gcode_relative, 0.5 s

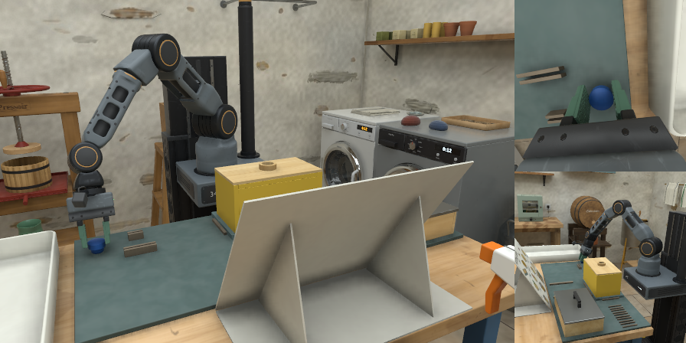R 384 -403 42, 35 0 -94, 0 -100 0, 37. Base. Camera 1263 -392 441, -87 39 -29, 41 91 -1

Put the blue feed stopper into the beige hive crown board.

G91 G1 X0.3 Y13.2 Z81.0 A0.0 B0.0 C0.0 S26.6
